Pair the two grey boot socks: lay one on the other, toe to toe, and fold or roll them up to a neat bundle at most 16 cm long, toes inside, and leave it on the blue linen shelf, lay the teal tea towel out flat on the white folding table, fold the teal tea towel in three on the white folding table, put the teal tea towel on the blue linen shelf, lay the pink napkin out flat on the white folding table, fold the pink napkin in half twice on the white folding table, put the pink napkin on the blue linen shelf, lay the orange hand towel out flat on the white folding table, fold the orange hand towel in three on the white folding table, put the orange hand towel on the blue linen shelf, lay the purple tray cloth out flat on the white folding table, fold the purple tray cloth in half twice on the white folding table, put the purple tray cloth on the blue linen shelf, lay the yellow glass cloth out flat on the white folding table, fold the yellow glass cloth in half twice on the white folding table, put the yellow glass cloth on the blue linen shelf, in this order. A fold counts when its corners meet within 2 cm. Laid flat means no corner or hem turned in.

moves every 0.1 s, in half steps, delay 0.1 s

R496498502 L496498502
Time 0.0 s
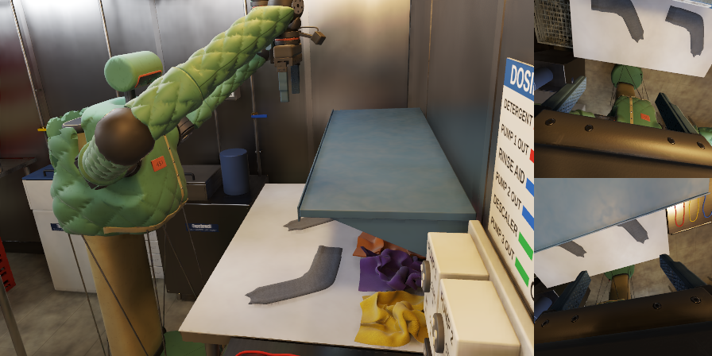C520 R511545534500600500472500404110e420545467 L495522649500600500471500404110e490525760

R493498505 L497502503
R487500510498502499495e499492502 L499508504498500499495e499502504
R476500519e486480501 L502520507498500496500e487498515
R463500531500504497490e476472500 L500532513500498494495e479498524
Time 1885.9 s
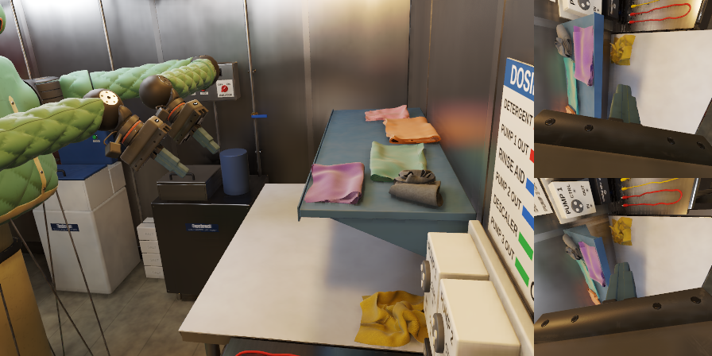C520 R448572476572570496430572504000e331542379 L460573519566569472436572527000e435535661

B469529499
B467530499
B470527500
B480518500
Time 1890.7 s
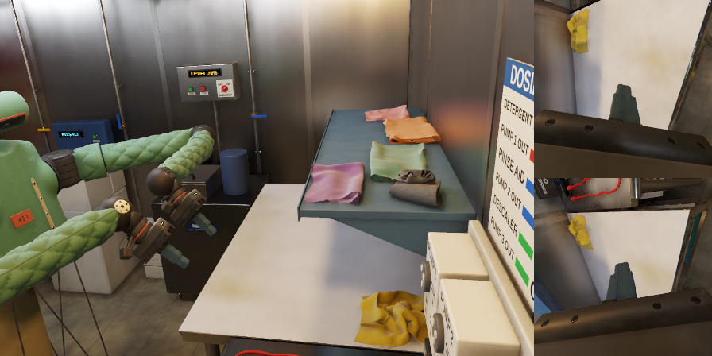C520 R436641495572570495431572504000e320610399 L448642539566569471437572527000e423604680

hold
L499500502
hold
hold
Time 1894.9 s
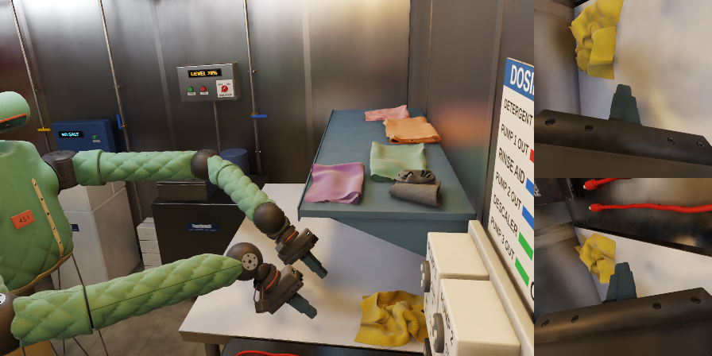C520 R515665468571570497430571503000e356621425 L526664508564571471435571528000e431617636

R554508504500498500500 L551512493498504499500
R563512506500496500500 L557514491
R561514505 L559512490501502498500
R557514501500498500500 L554510489501502498500e489520412
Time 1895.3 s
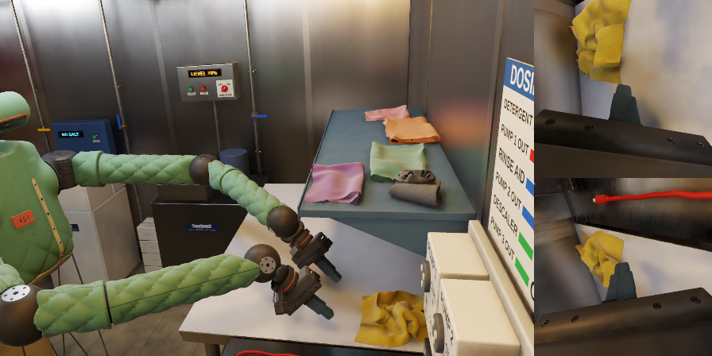C520 R527667469571571499429571502000e364623434 L537668506564571470436571530000e430620629

R547512498 L546510489
R535510496 L536510491
R528510495498500499500 L526514494
R526512494 L524514497
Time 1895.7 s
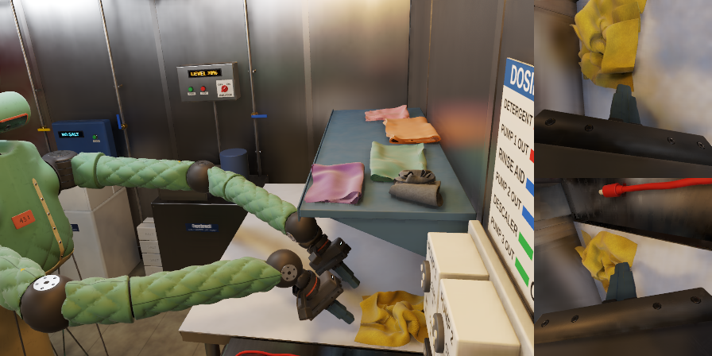C520 R538671468570571500429570501000e373625445 L548671503563571469436570531000e429622616

R522512493 L520512498
R517510496 L516512500
R510510498 L508512499
R504512501 L502514501
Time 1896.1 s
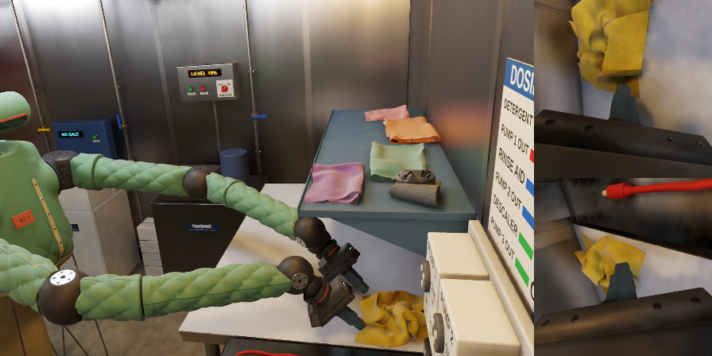C520 R544675466570571500429570501000e377627453 L553675502564571469436571531000e427625609

R499514502 L497514503
R499512502 L495512503500502500500
R497508503 L496506502
R496502505
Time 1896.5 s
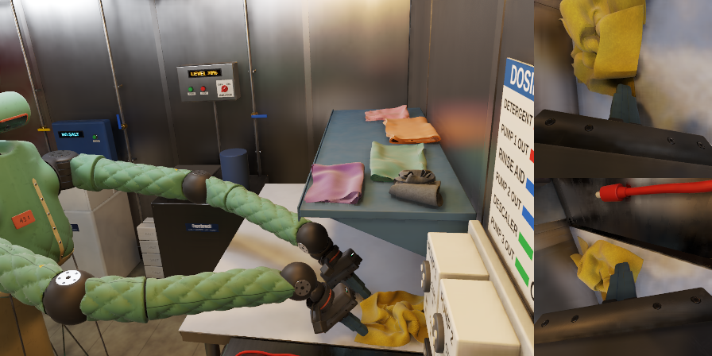C520 R545678465571571500429571501000e378629455 L554679502563571469436571531000e426627607

L495496503
hold
hold
hold
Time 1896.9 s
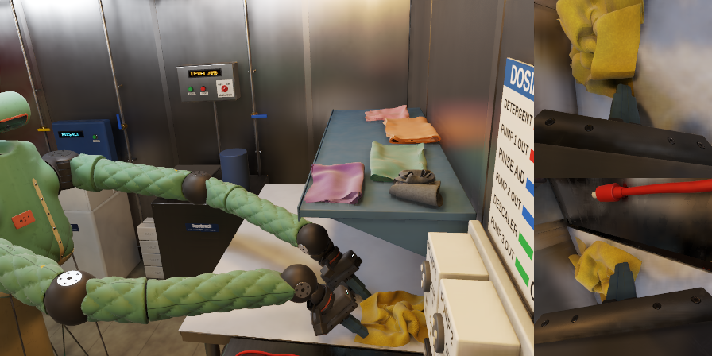C520 R545679466571571499429571501000e378629455 L554680502563571469436571531000e426627606

R495496503 L495496503
R495498503 L495498503
L495498503
R497498503
R497500503
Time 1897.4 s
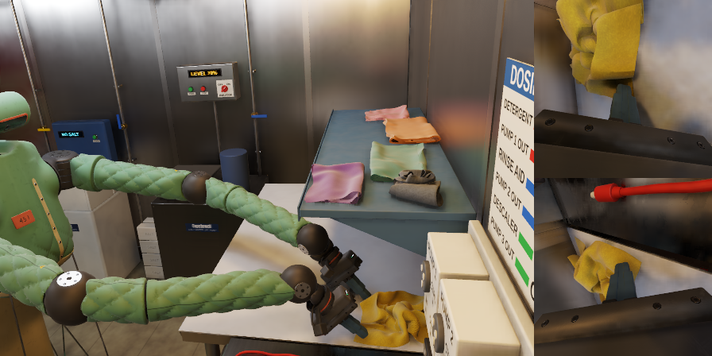C520 R545680466571571499429571501000e378629455 L554680502563571469437571531000e426628606

R496500505 L495500503
hold
hold
hold
hold
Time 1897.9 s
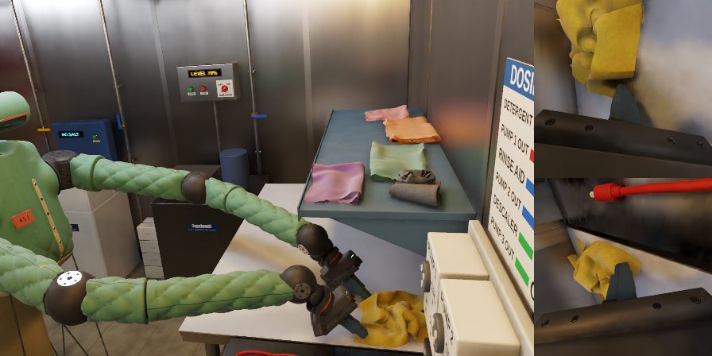C520 R545680466571571499429571501000e378630455 L554680502564571469437571531000e426628606

R495500503 L495498506
R492500506 L492500512
R489498509 L490500518500498500500
R485498511 L489500525
R482498511 L488500529
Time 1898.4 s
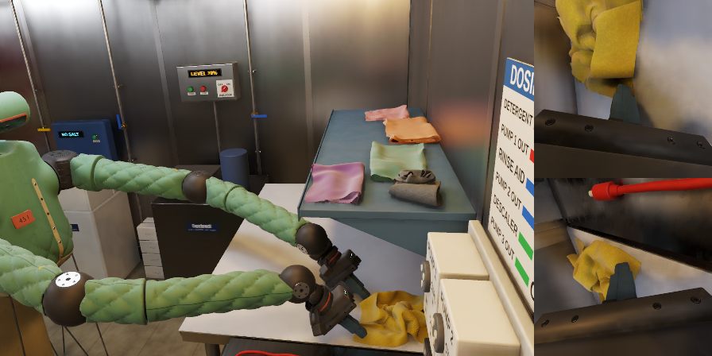C520 R544680466571571499429571501000e377630454 L554680503564570469437571531000e427628609

R481500513 L486500532
R479498516 L483500535500498500500
R477498517 L482500540
R476500516 L481500541502498501500
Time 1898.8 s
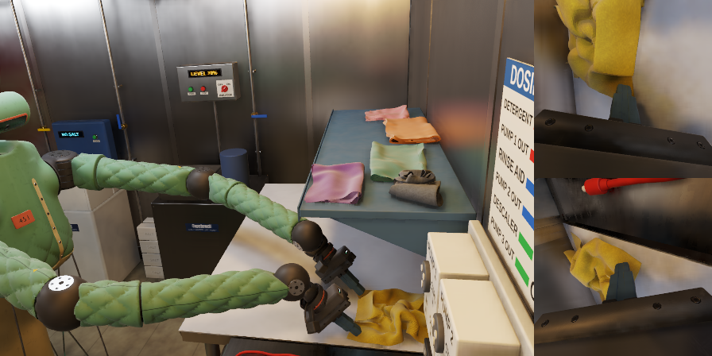C520 R541680469571570499430571501000e375629450 L551680509565570469437571530000e429628619

R476500519 L481500541500498503500
R474500518 L480500538
R476500516 L480500536500498500500
R476500516 L480502533
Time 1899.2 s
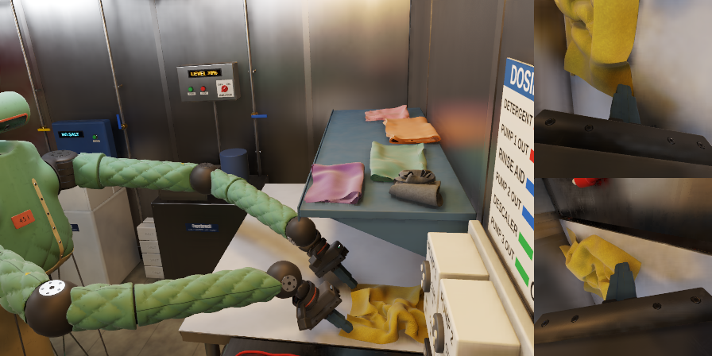C520 R536680472571570499430571501000e372629446 L547680517565570470436571529000e430628631

R476500516 L478502529502498501500
R474500515 L477502530
R473502516 L475502529
R472502518 L474502530500498500500
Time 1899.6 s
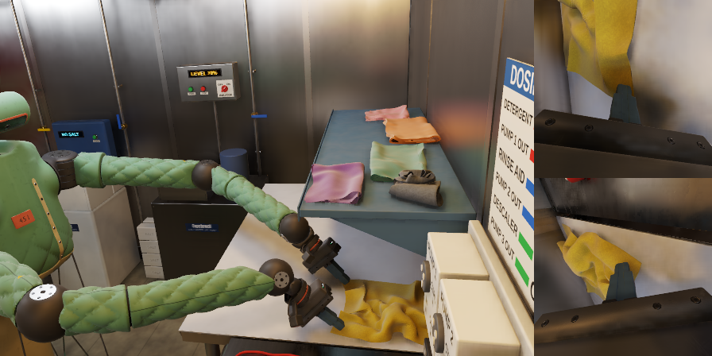C520 R532680475571570499430571501000e369629442 L543680523565570471436571528000e430628640

R470502519 L473502529
R469502518 L471502531500498503500
R465502520500502503500 L468502531500498503500
R465502520 L467502530
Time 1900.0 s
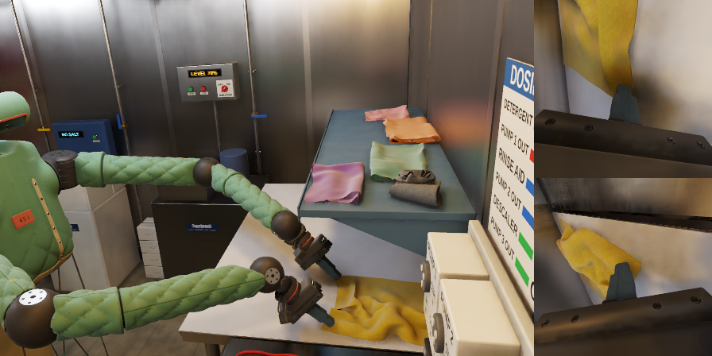C520 R526680478571570499430571501000e366629437 L538680529566570472435571527000e429628649

R465502520 L467502532500498500500
R465502520 L468502531
R463502521500502500500 L466502531502498501500
R462502520 L464502530502498501500
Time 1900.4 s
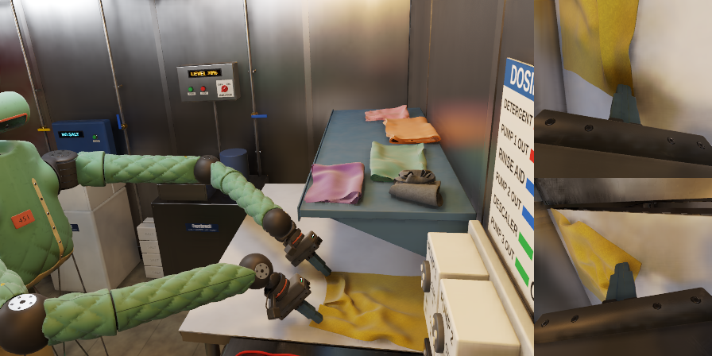C520 R519680482571571498429571501000e363629433 L531680535566570472435572526000e428629658

R462502520 L466502531
R463502521 L465502528502498501500
R463502521500502503500 L467502530
R466502518 L468502525500498503500
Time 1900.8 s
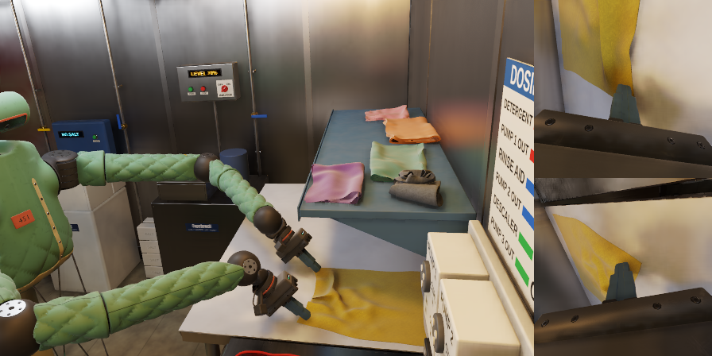C520 R511680487571570498430571502000e359630430 L524680542567570474435571526000e426630667

R466502518500502500500 L469502527
R467502517 L469502524500498500500
R469502515 L469502524
R470502514500502503500 L472502521502498501500
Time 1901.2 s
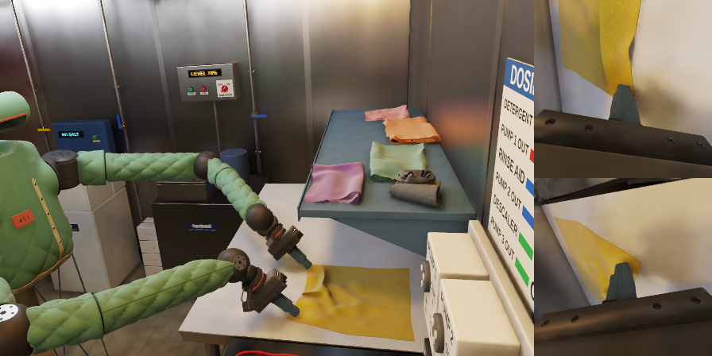C520 R505680491571570497430571503000e357630427 L518680547567570474434571525000e424630674

R473504514 L476502519
R476504513 L477502517
R478502510 L479502516
R482504509 L482502511
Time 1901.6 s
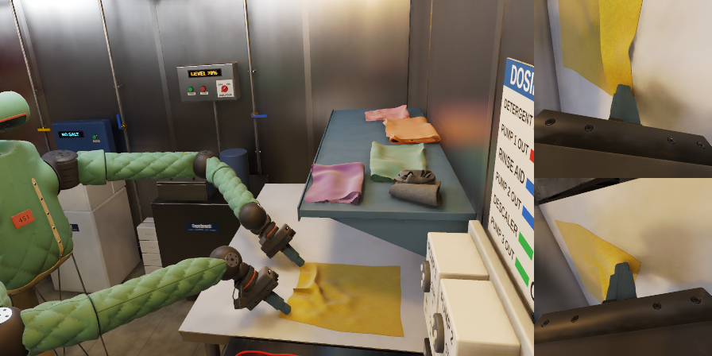C520 R499680493571571496429571504000e355631425 L513680551567570475434571524000e423630679

R485504508500502500500 L487502510
R488502505 L491502508500498500500
L495502506
R494504500 L495502503
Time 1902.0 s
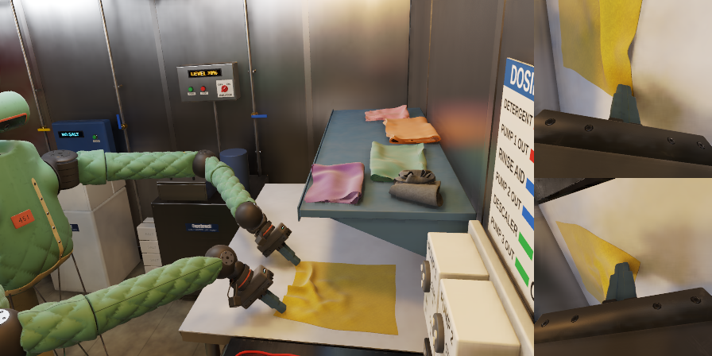C520 R497680495571570495430571504000e354631424 L510680553567570475434572524000e422631682

hold
hold
hold
R494502500
R492502501 L493500505
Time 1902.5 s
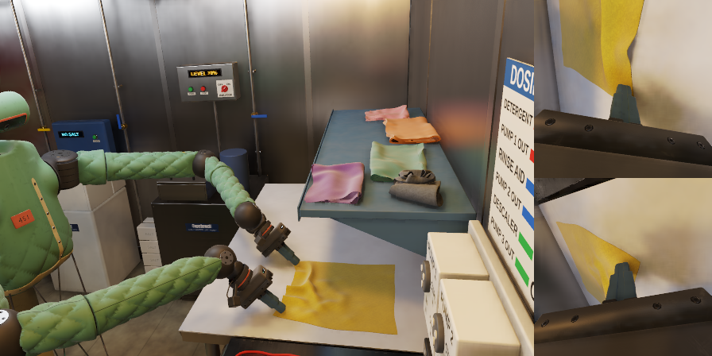C520 R496680495571570495430571504000e354631424 L510680553567570475434572524000e422631682

R487502502 L489500509
R482502503 L486500517
R476502503 L480500520
R471502504 L476500525502498501500
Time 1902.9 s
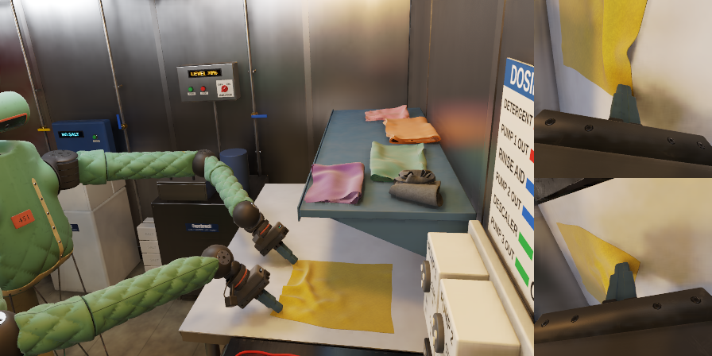C520 R494680495571570495430571504000e353631423 L508680555567570475434572524000e421631684

R468502507 L474500528
R466500506 L471500528
R465500507 L468500528
R465502507 L468500525
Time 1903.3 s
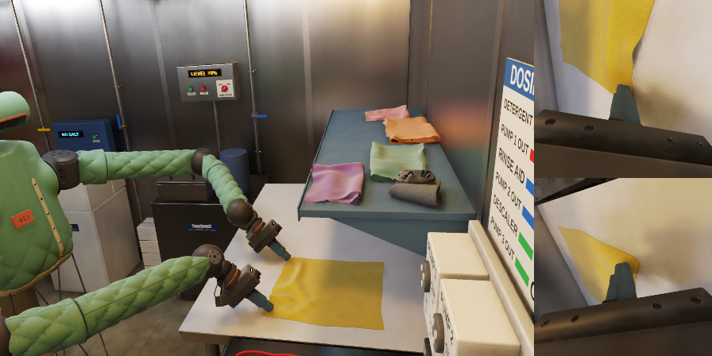C520 R487680497571570495430571504000e350632421 L502680561567570476434571523000e418631691

R464502509 L468500525
R465500507 L469500521500498500500
R468500507 L469500515
R467502508 L469500515
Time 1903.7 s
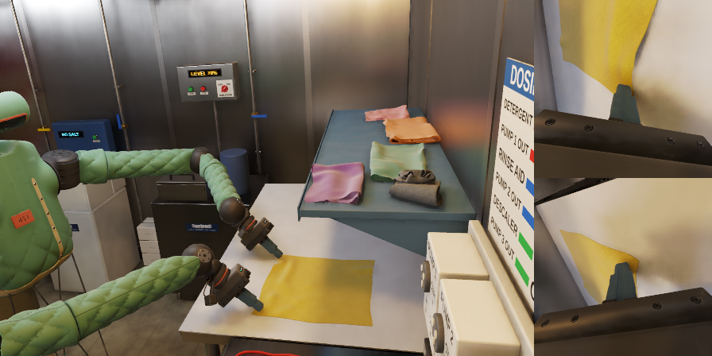C520 R480680498571570495430571504000e347632418 L496680566568570477434572523000e415632697

R465502510 L467500514
R464500511 L464500514502498501500
R462500510 L463500513
R461502509502502501500 L461500514
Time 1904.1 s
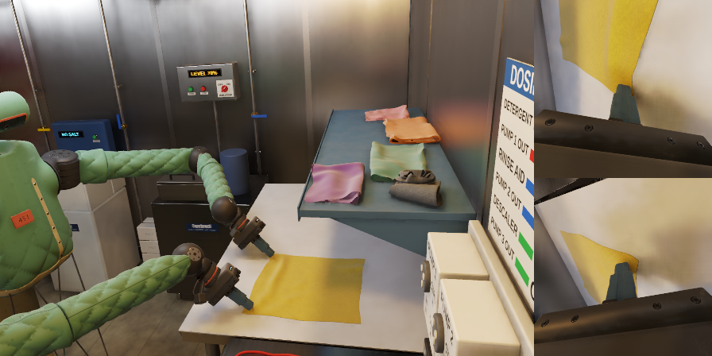C520 R474680501571570495430571504000e344633416 L489680569568570477434571522000e413632701

R460502510 L460500516
R460500513499502502500 L459500515499498502500
R457500513499502502500 L457500516
R457500513 L459500515
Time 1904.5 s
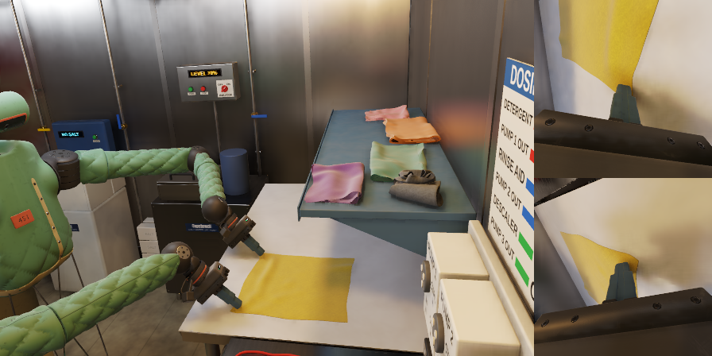C520 R465680503571571494430571505000e341634414 L480680572568570477433571521000e411633705

R458500512500502500500 L457500513
R460500510 L459500515502498501500
R461500512502502501500 L461500514
R461500512 L461500512
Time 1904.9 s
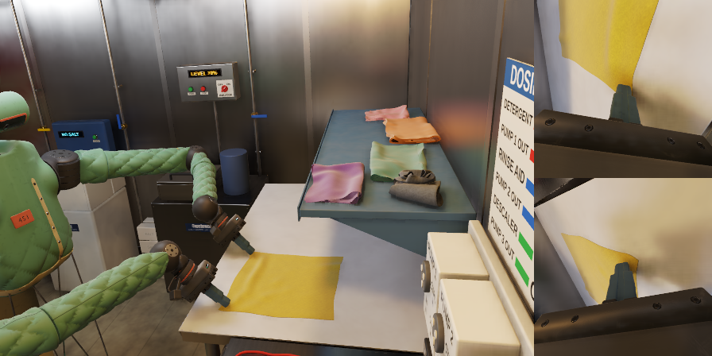C520 R457680506571570494430571506000e338635412 L472680575568570478433571521000e408633710

R464500511499502502500 L464500511
R465500510499502502500 L466500513
R469502508 L468500510500498500500
R471500507500502500500 L472500508
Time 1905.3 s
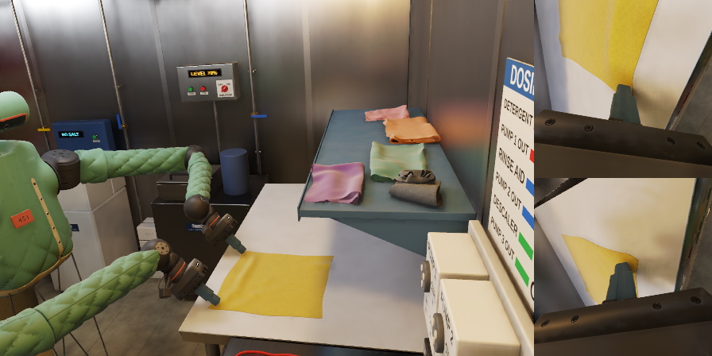C520 R450680508570571493429571507000e337636411 L465680578568570478433571521000e406634713

R475500505 L475500508
R480502504 L479500506
R485500503 L483500504
R489500501 L489500504
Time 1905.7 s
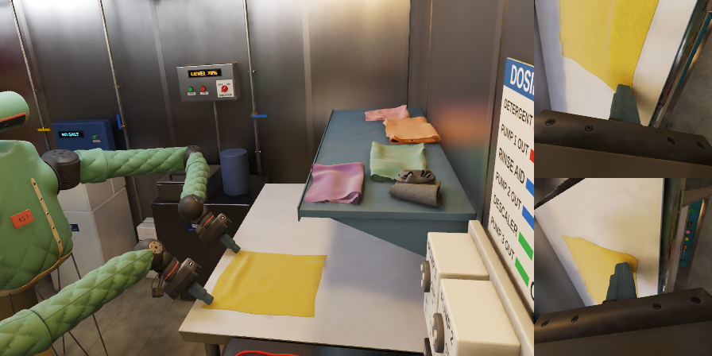C520 R445680509570571492430571507000e335637410 L460680579568570479433571520000e404634715

L495500503
hold
R497500500 L497500500
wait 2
R496494499 L499492502
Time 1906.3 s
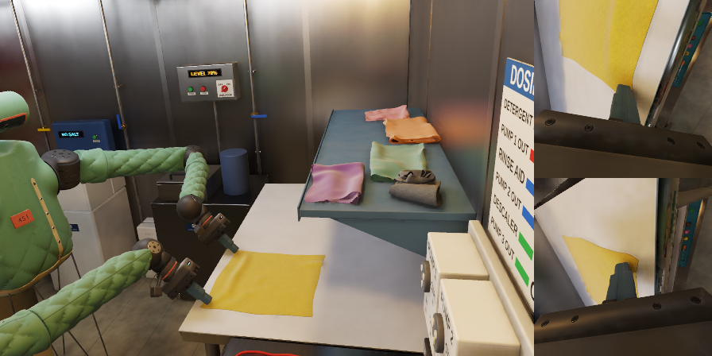C520 R445680510570571492430571507000e335637410 L459680579568570479433571520000e404634715

R496484499 L500484500
R498474499 L500472500
R498468499500502500500 L500464497
R500466500 L501462493
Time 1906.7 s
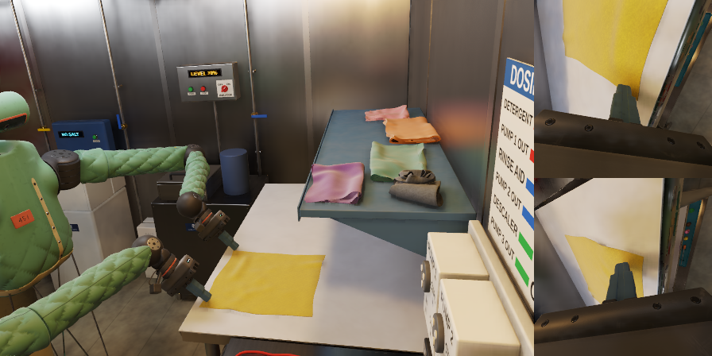C520 R445677509570571492430571507000e335636410 L460676579568570479433571520000e404633715

R503466503502500501500 L499464486502500501500
R507466504500500503500 L498464477
R509468502 L501466472502498501500
R509474502502502501500 L501474474
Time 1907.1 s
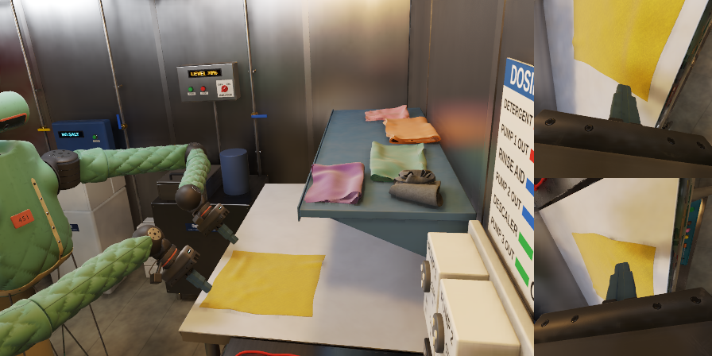C520 R446670510569572492429570508000e337632411 L460669576567571479432570521000e406630713

R504480501 L500480482502500501500
R502488501 L498488490
hold
R497496500
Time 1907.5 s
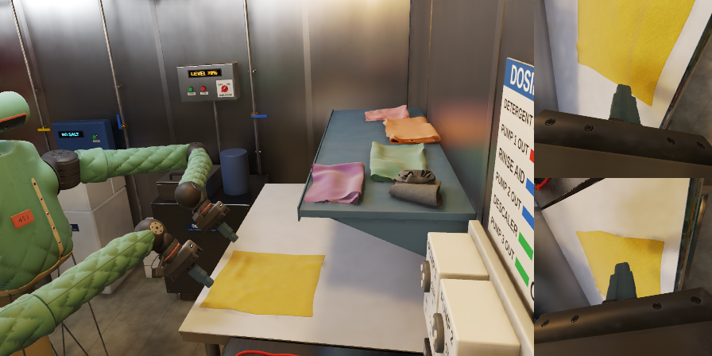C520 R447667511569572492428569509000e338631411 L460666573567572480431569521000e409629709

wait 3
R497498497 L497496497
R497498495 L498498496
hold
R498498499
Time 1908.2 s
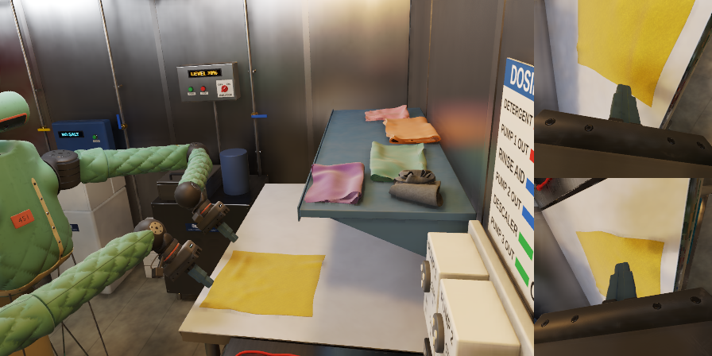C520 R447667510569572492428569509000e338631411 L460666572567572480431570521000e409629708

hold
L497496500
R498500499 L497498500
R501504498 L502504501
R503512500498498499500 L507512504e501504498
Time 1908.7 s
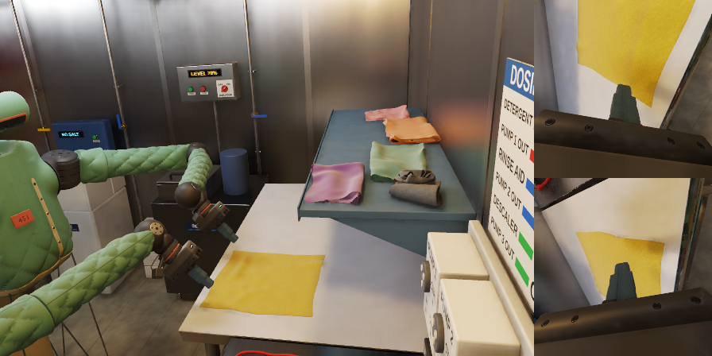C520 R447667510569572492428569509000e338631411 L461667572567572480431570521000e409629708

R506518500 L513520506498500499500
R506522500e506512508 L515524507
R506524500500500497500 L512526508
R504524498 L510524506
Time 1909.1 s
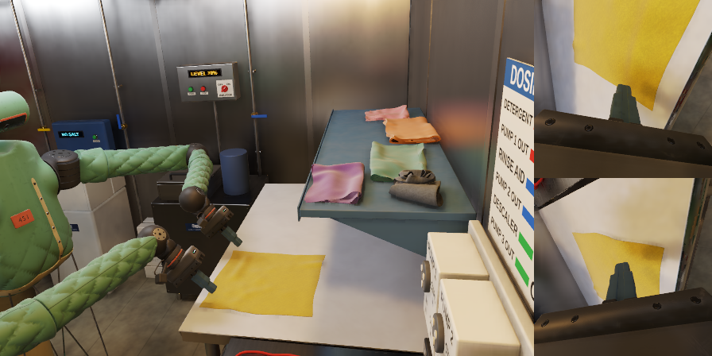C520 R449672510569572492429570508000e338632412 L464672574567571480432570520000e408630709

R503524497 L507528504
R501522496 L504526501
R501520498 L502520501
R500514500 L500512500
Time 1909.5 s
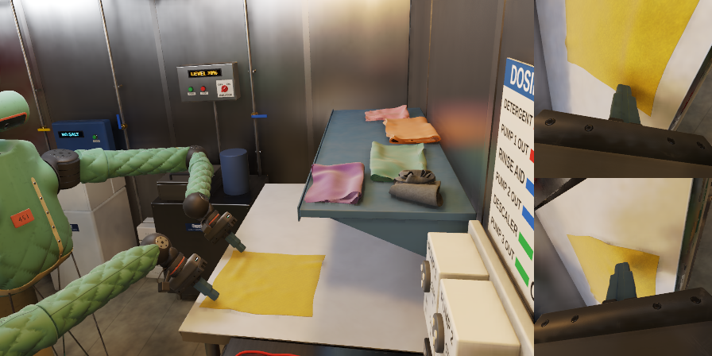C520 R450678509570571491429570508000e338635412 L466678575567571480432570521000e408633710

L499504502
hold
hold
L497496497
R498498499
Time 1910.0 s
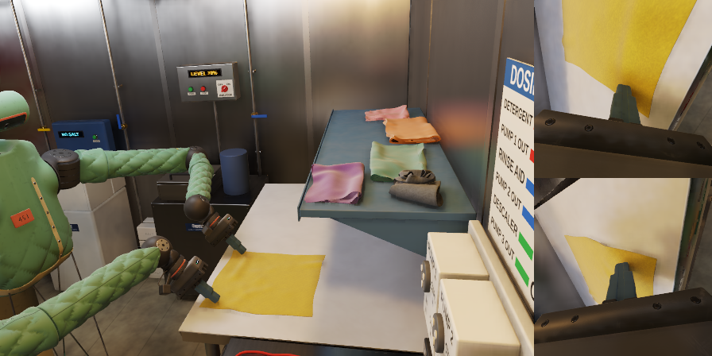C520 R450679510570571491429570508000e338637412 L466679575567571480432570521000e407634710

L498498499
hold
R497500500 L497498500
L497500500
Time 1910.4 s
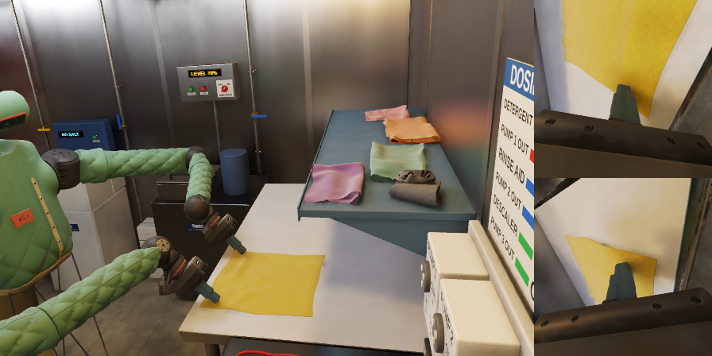C520 R451679509570571491429570508000e338637412 L466679575567571480432570521000e407634710

R497500500
R497500500 L498500499
R498502499
L497500497
